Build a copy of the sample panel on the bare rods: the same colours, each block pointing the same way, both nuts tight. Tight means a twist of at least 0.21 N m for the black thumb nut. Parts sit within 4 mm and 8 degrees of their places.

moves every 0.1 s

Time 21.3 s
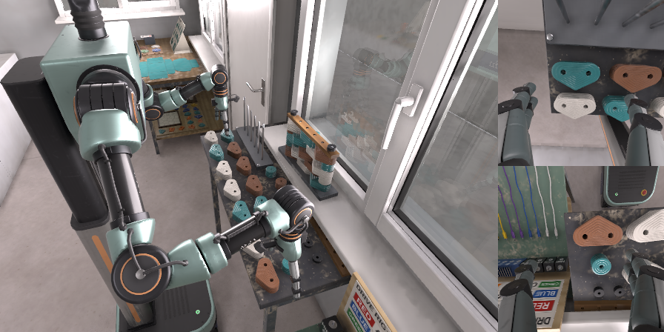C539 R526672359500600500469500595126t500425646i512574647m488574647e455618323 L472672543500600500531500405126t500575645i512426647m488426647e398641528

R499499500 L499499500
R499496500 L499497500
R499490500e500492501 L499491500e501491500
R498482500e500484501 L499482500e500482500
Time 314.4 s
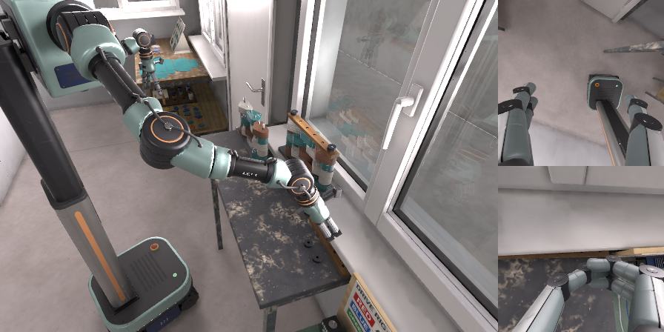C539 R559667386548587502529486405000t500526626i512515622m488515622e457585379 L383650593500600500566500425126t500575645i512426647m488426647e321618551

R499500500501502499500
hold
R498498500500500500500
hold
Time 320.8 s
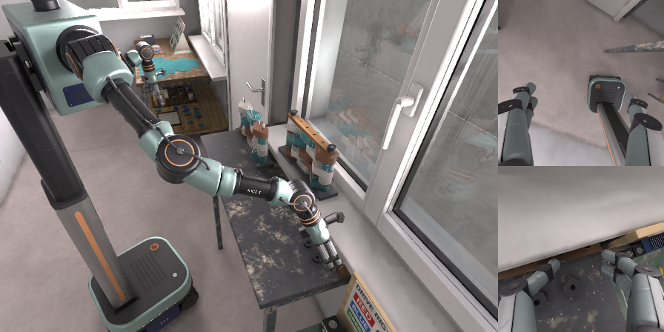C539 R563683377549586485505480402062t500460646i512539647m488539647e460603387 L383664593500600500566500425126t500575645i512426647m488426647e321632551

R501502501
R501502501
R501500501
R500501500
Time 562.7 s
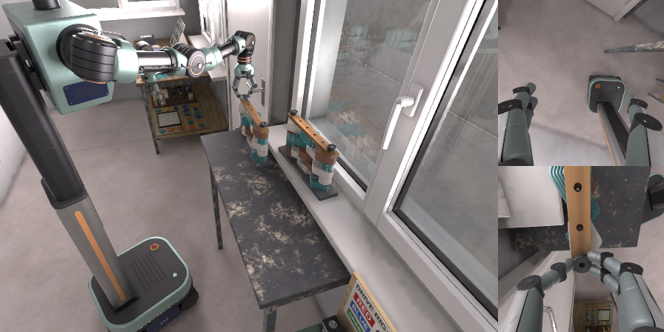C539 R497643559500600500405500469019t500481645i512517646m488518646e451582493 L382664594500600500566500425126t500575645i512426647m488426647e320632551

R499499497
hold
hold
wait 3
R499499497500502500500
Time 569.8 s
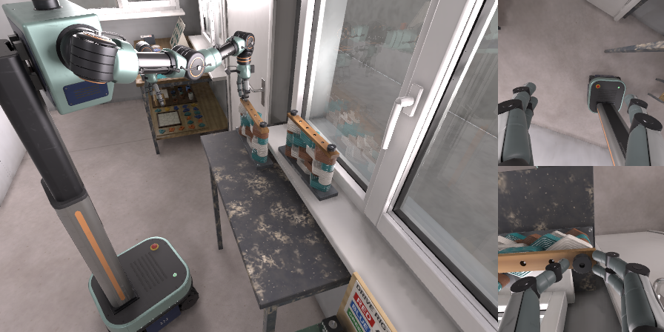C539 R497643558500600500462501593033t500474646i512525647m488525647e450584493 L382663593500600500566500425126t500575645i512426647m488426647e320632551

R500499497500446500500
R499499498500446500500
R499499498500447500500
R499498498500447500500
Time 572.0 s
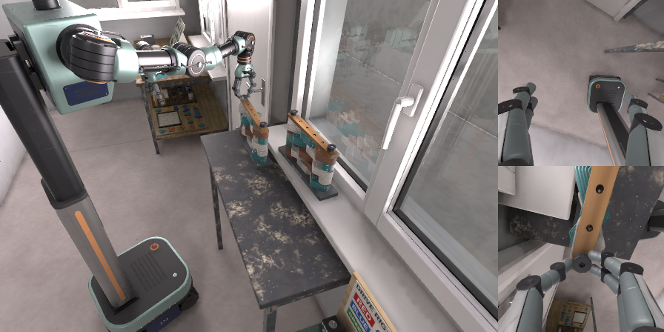C539 R497643559500600500417500444021t500479646i512518647m488518647e451581493 L382663593500600500566500425126t500575645i512426647m488426647e320632551

Rt500504499i500497499m500497499
Rt500509496i500494497m500494497
Rt500515495i500491496m500491496
hold
R499498497500502500500i500491497m500491497
R498498497500512500500
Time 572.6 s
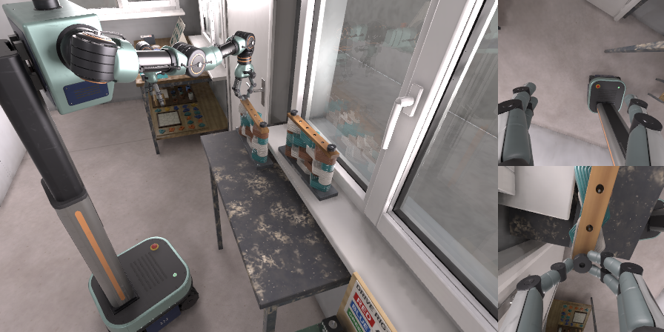C539 R497643559500600500417500445019t500481645i512517646m488518646e451581493 L382664594500600500566500425126t500575645i512426647m488426647e320632551

R498498496500524500500
R498498496501538500500
R498499496501548500500
R498499495500553500500
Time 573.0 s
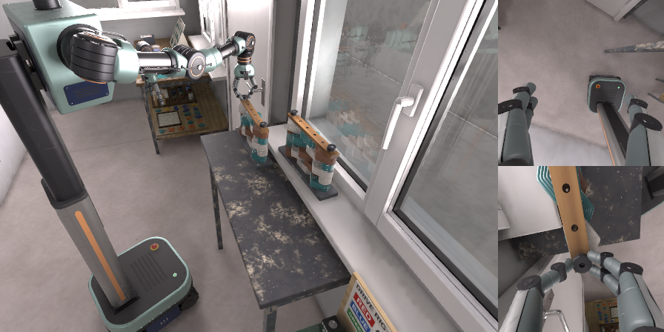C539 R497643559500600500400500492019t500481645i512517646m488518646e450583493 L383664594500600500566500425126t500575645i512426647m488426647e320632551

R498498495500554500500
R498498496500554500500
R498499496500555500500
R498499496500555500500
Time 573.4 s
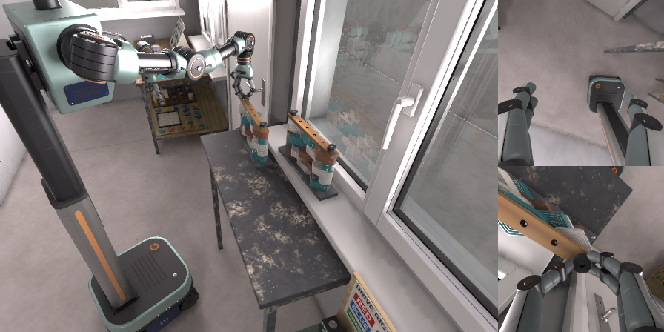C539 R497643558500600500424500564019t500481645i512517646m488518646e450584493 L382664594500600500566500425126t500575645i512426647m488426647e320632551

R498499496500555500500
R498499496500553500500
R498499497500554500500
R498499497500554500500
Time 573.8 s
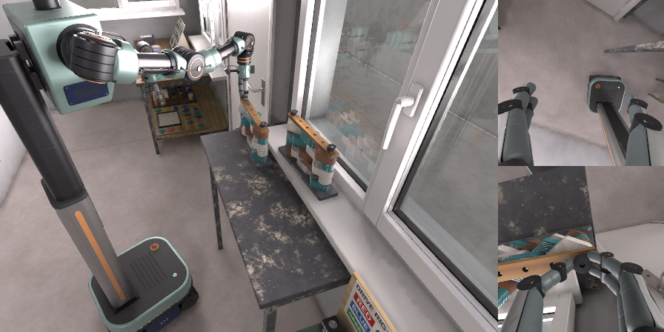C539 R497643558500600499493501600019t500482645i512517647m488518646e450584493 L382664594500600500566500425126t500575645i512426647m488426647e320632551

R498499497500554500500
R498499497500553500500
R498499497501553500500
R498499497501554500500
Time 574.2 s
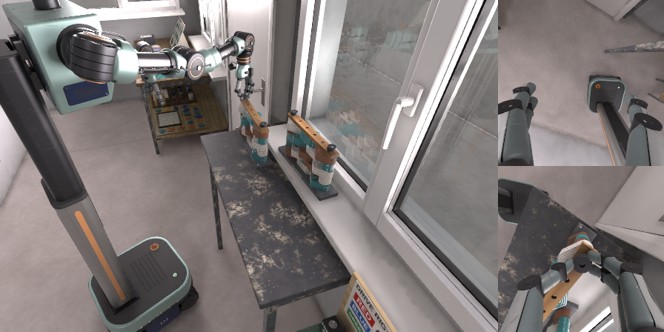C539 R496643558500600500565500576019t500482645i512517647m488518646e450584493 L382664594500600500566500425126t500575645i512426647m488426647e320632551

R499498498500554500500
R499498498500554500500
R499498497500555500500
R499498498500554500500
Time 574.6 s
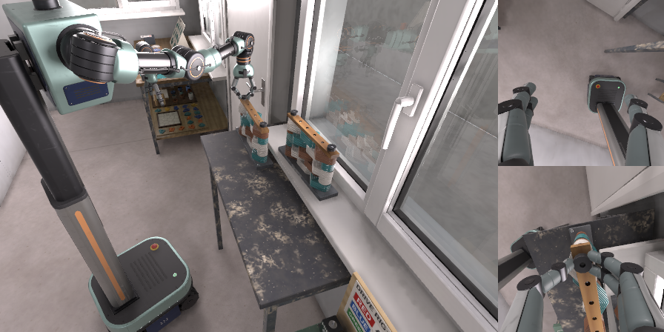C539 R496643558500600500600500508019t500482645i512518647m488518646e450584493 L382664594500600500566500425126t500575645i512426647m488426647e320632551

R500498498500555500500
R500498497500554500500
R500498497500555500500
R500498497500555500500
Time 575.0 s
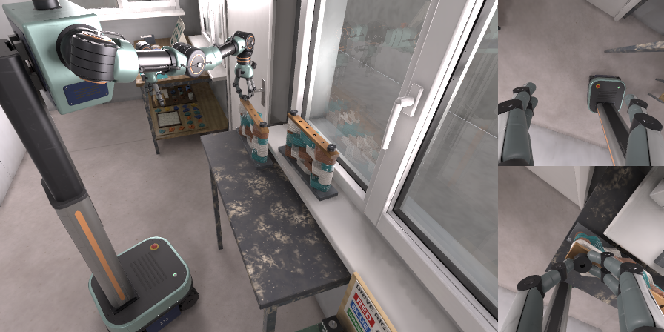C539 R496643559499600500575500434019t500482645i512518647m488518646e451581493 L382664594500600500566500425126t500575645i512426647m488426647e320632551

R500498497500554499500
R500498496500554499500
R500498496501553500500
R500498496501545500500
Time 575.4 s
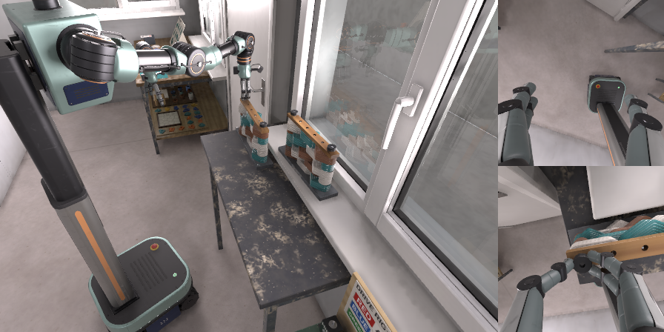C539 R496643559500600500509500400019t500482645i512517647m488518646e451581493 L382664594500600500566500425126t500575645i512426647m488426647e320632551

R500498496500534500500
R499498496500519500500
R499498496500507500500
hold
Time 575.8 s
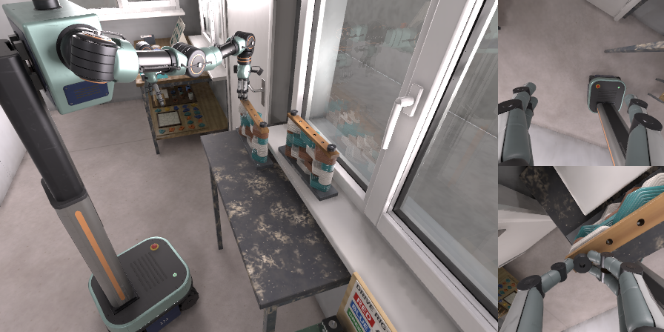C539 R497643559500600500476500403019t500482645i512517647m488518646e451581493 L382664594500600500566500425126t500575645i512426647m488426647e320632551

hold
Rt500509497i500493498m500492498
Rt500503499i500497499m500497499
Rt500499500i500501500m500501500
Rt500498500i500502500m500502500
R499498497t500497500i500504500m500504500
Rt500497500i500505500m500505500
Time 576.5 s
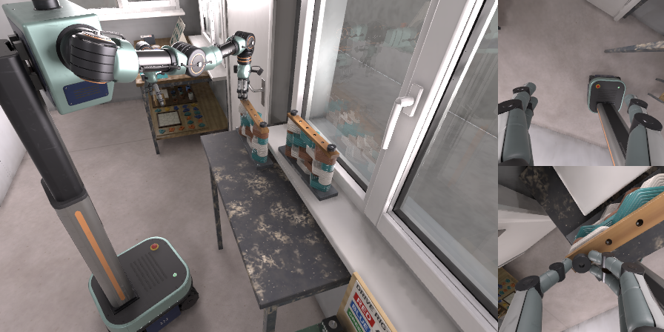C539 R497643559500600500476500403024t500478646i512519647m488520647e451581493 L382663593500600500566500425126t500575645i512426647m488426647e320632551

Rt500495500i500506500m500505500
Ri500504500
hold
hold
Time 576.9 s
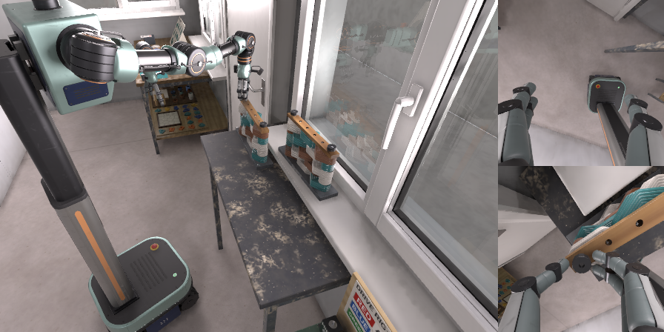C539 R497643559500600500477500403034t500474646i512525647m488525647e451581493 L382663593500600500566500425126t500575645i512426647m488426647e320632551

R498499497500498500500
R498499497500488500500
R498499497500476500500
R498499498500462500500
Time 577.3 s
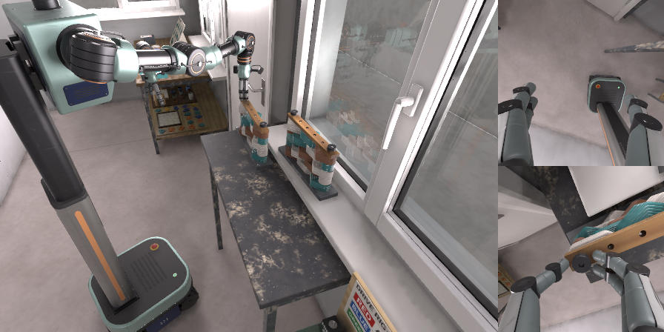C539 R497643559500600500494500400034t500473646i512525647m488525647e451581493 L382663593500600500566500425126t500575645i512426647m488426647e320632551

R498499498500452500500
R498499497501447500500
R498499496501446500500
R499499496500445500500
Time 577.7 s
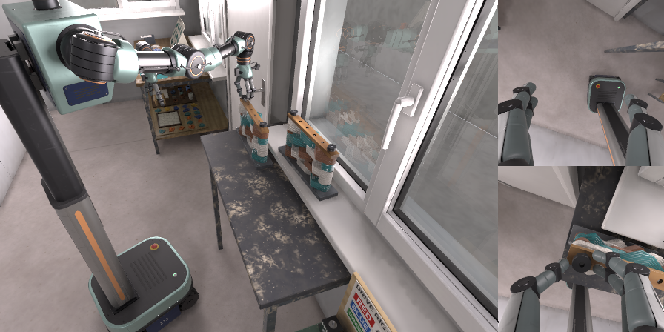C539 R496643559500600500570500429034t500473646i512525647m488525647e450583493 L382663593500600500566500425126t500575645i512426647m488426647e320632551

R499499497500447500500
R499499497500446500500
R499499497500445500500
R499498496500446500500
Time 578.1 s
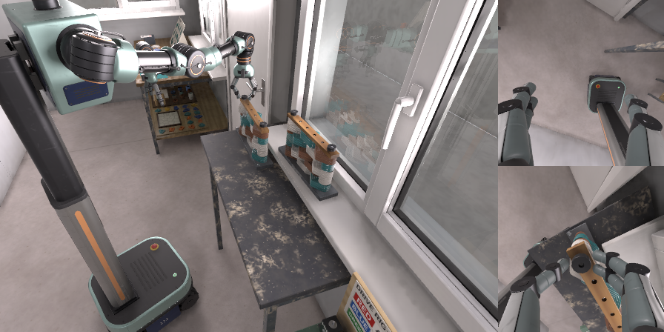C539 R496643559500600500599500490034t500473646i512525647m488525647e450582493 L382663594500600500566500425126t500575645i512426647m488426647e320632551

R498498496500447500500
R498499496500445500500
R499499497500445500500
R499499497500446500500
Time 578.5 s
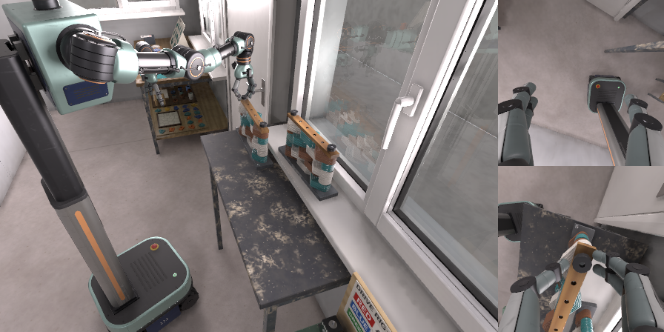C539 R496643558500600500577500563034t500473646i512525647m488525647e450584493 L382663593500600500566500425126t500575645i512426647m488426647e320632551

R499498497500447500500
R499499496500446501500
R499499497500446501500
R500499497500446500500
